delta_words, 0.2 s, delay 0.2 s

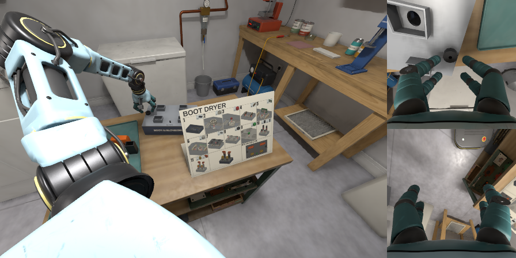R 414 291 -9, 0 100 0, -74 0 67, 112, tips 19 -66 131, 19 66 131, -19 66 131, -19 -66 131. L -254 492 595, -4 97 25, -98 0 -17, 38, tips 19 27 131, 19 -27 131, -19 -27 131, -19 26 131. Base. Head 42 48. Camera 604, 0 75 67, 100 0 0

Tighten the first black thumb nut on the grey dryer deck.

R right 0 tipaway 0 L left 5 down 5 near 2 ccw 22i500500500m500500500r500500500 B500500500
